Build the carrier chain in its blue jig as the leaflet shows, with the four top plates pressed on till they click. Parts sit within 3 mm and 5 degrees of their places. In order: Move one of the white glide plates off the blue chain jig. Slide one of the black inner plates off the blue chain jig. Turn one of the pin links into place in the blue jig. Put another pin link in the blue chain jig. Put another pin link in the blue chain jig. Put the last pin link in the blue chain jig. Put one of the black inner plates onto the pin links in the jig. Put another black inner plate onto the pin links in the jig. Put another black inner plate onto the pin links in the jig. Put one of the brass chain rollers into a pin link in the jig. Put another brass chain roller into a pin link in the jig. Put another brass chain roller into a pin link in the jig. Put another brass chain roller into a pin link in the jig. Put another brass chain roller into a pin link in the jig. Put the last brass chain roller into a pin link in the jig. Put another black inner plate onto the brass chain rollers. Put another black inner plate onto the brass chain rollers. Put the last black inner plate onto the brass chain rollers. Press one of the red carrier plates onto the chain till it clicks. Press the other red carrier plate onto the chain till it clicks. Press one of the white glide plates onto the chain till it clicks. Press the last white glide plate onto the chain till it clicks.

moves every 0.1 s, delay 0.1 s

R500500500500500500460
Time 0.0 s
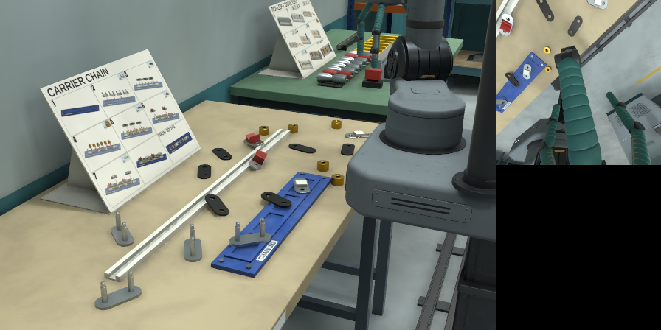C523 R581588614500600499543501590128e585502557

R494499496500500500460
R486498489500501500460
R475503482500501500460
R467512476500501501460
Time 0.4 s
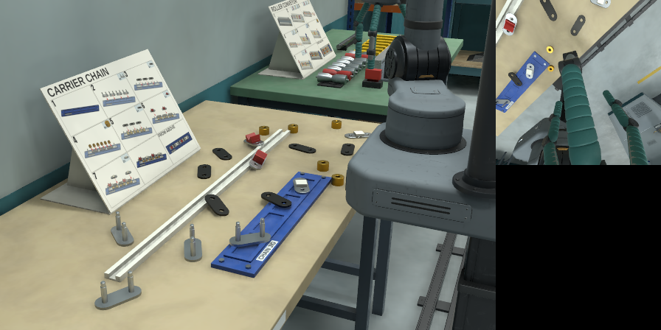C523 R575588610500600500544500590106e583502553

R463519473500501501460
R464523473500501500468
R464526473500502501500
R465528474
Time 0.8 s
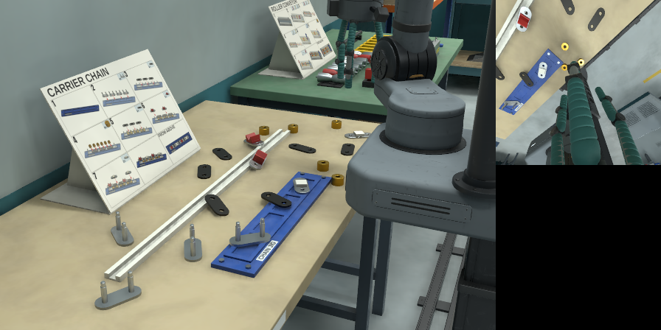C523 R559598598500600500546500589070e578502547

R467529475500501501500
R468531476500501501500
R474526482e492499511
R484517489e507499519
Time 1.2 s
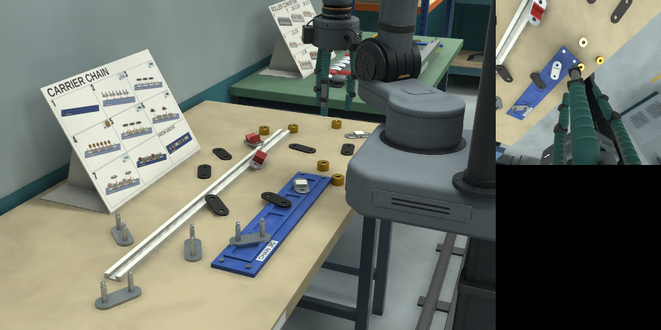C523 R546610589500600500547500588065e572502549

R492510493499501502500e512499519
R494509494e507499514
R492509494e502500512
R491509494e500500511
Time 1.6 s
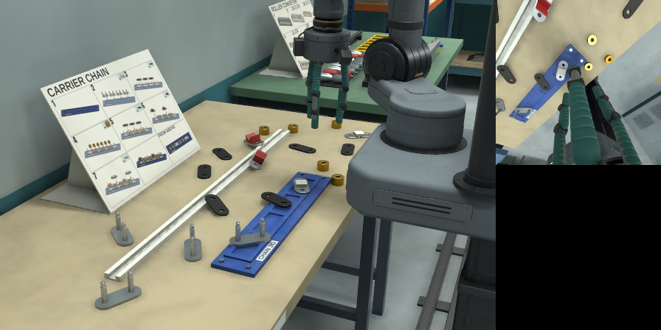C523 R542615586499600500548500588065e574502555

R492509494e497501510
R492512493e494501511
R486523489500501501500e483504517
R479535485e468509520
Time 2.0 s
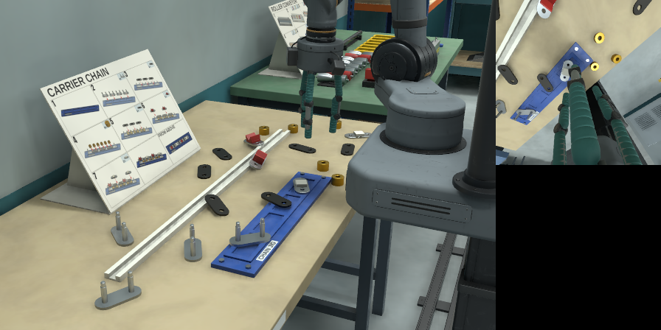C523 R538621583499600500548500588065e570503561

R479540484500501501500e460514518
R483539487e461520514
R490534491499501502500e471521511
R495528495499501502500e481519508
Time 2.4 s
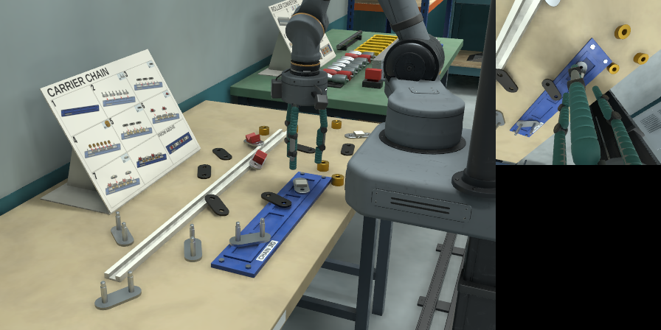C523 R531640577499600500550500587065e553510568

R497520498500501502500e487514505
R498513499e492510503
R499506499e498505501
R500502500e502501500
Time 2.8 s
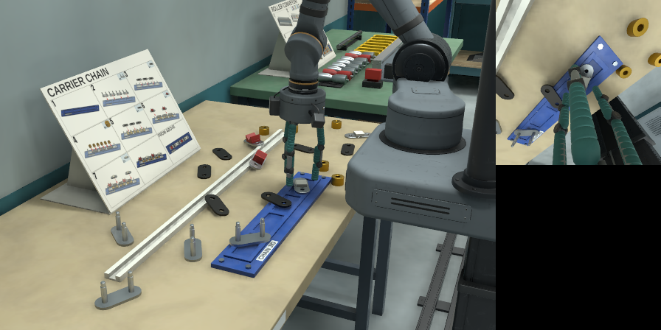C523 R530644577498600500550501586065e549515569

hold
hold
R501505502500500499500
R502510504
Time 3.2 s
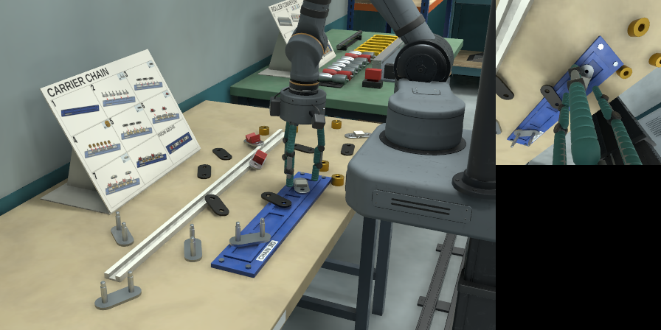C523 R530646578498600500550501586065e548516570

R501511503e497510504
R500509501e500508501
hold
R500501500
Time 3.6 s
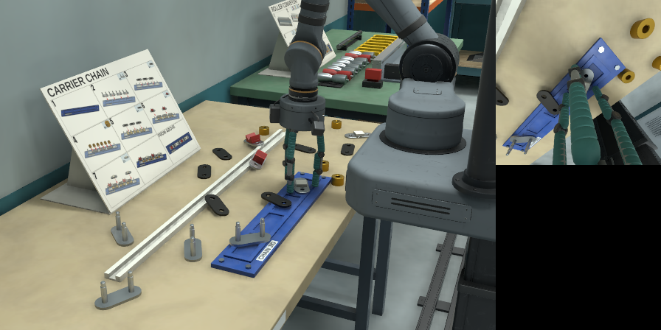C523 R530649578498600500550500586065e547519571

hold
hold
R500500500500500500460
R500500500500500500460
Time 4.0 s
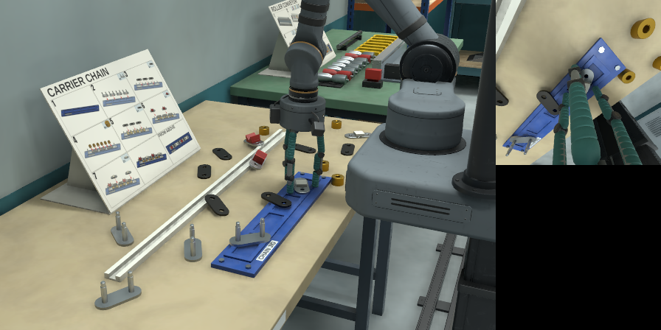C523 R530649578498600500550500586061e547519571

R500500500500500500460
R500500500500500500460
R500500500500500500460
R500500500500500500490
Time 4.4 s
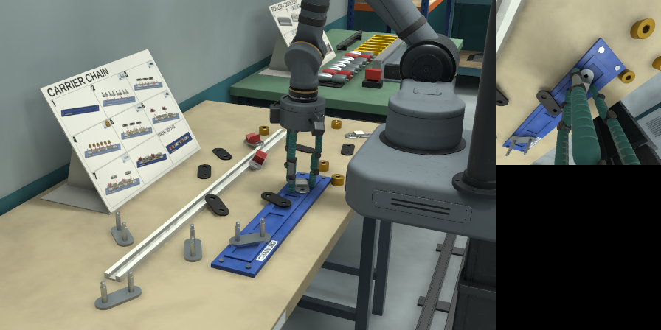C523 R530649578498600500550500586049e547519571

R500500500500500500490
R500500500500500500490
R499499500
R493493501
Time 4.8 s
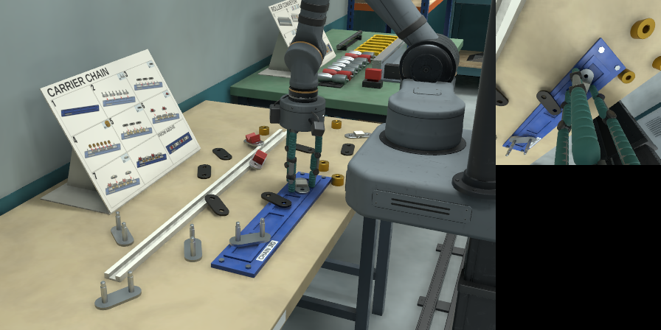C523 R530649578498600500550500586049e547519571

R485487504
R471490508
R459498511500500499500
R456505512e472516506
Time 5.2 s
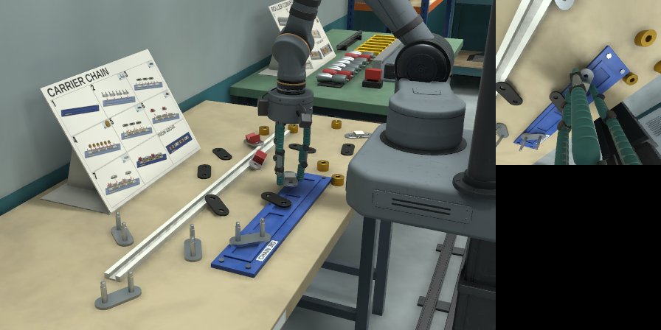C523 R519645581499600500550501586049e543519572

R461509511e476516505
R473511507
R482513505500500500500
R490512503500500500500
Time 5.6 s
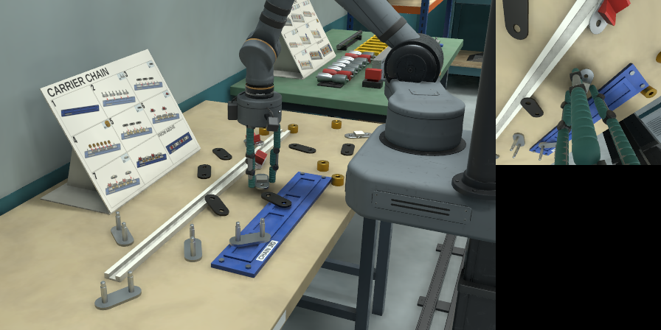C523 R506650585500600500550500586049e533526574

R497510501
R501505500
hold
hold
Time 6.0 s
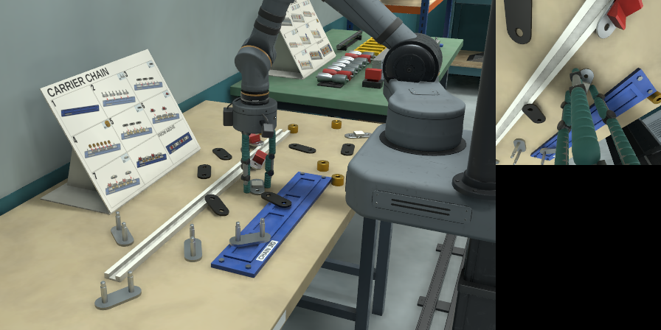C523 R505653585500600500550500586049e531527575

hold
R500500500500500500500
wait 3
R500500500500500500517
hold
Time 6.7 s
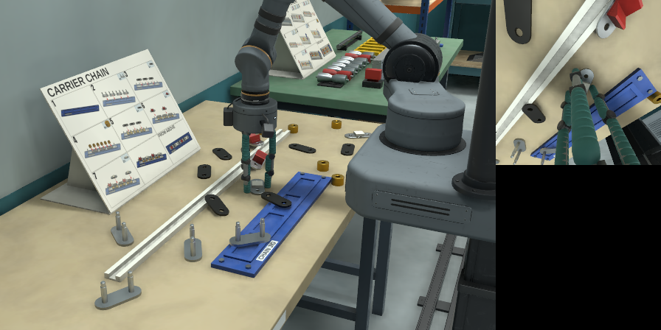C523 R505653585500600500550500586050e531527575

hold
hold
hold
hold
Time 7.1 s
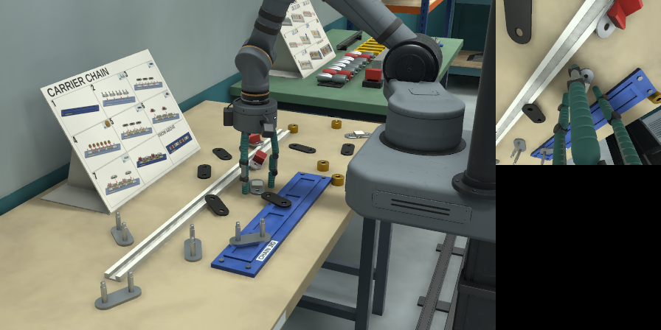C523 R505653585500600500550500586066e531527575

R500496500
R502487498500502500500
R506479490500506500500
R513478476500511500500
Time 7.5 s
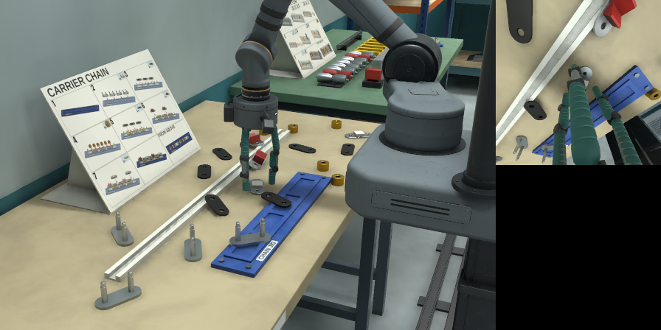C523 R506647584499600500554500584066e534523573

R520483464500514499500
R522489461500514499500
R520495464500513500500
R517499470499511500500
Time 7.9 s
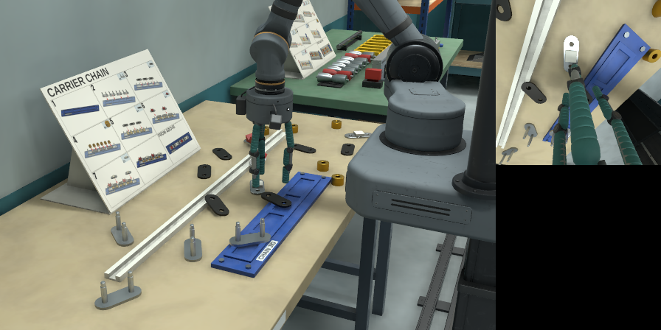C523 R515642568499600501570499572066e541516562

R513502478499509499500
R508504487499506499500
R504505493499504500500
R501503497
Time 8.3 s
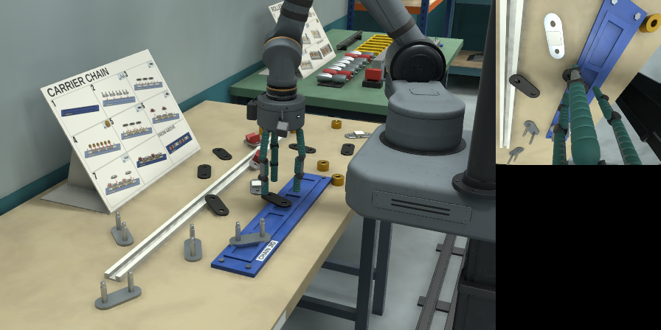C523 R519644562500600501577500564066e541516558

hold
hold
R500506501499500498500
R500512502499499497500
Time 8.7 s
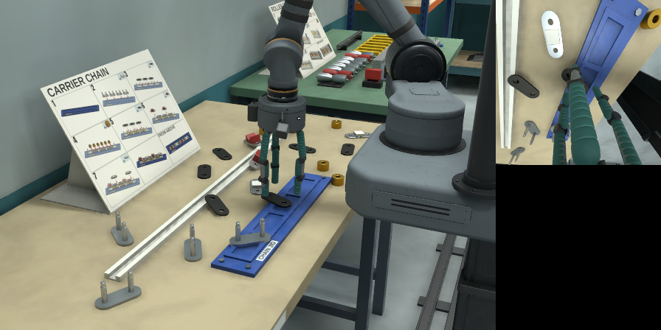C523 R519645562502600500577499564066e540517559

R499513502
R500510501500500499500
R501505500
hold
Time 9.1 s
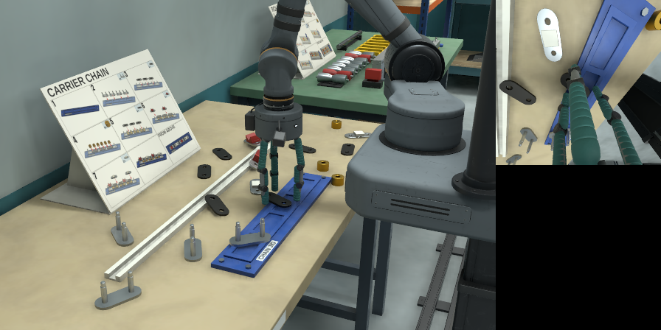C523 R519649562503600500577498564066e536520560

hold
R500500500500500500460
R500500500500500500460
R500500500500500500460
R500500500500500500460
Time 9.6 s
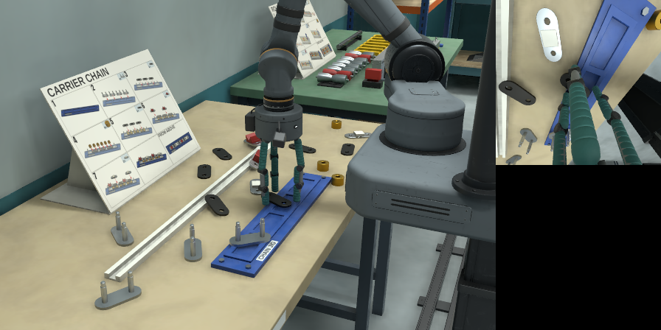C523 R518649562503600500577498564054e536520560

R500500500500500500460
R500500500500500500490
R500500500500500500490
R500500500500500500490
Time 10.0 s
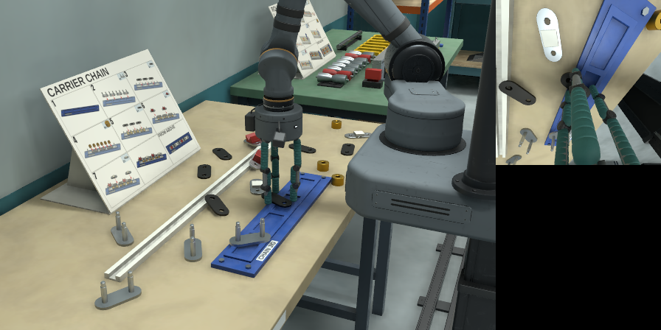C523 R518649562503600500577498564049e536520560

R499499500
R492493501500503501500
R482489502500507501500
R469495504500512501500
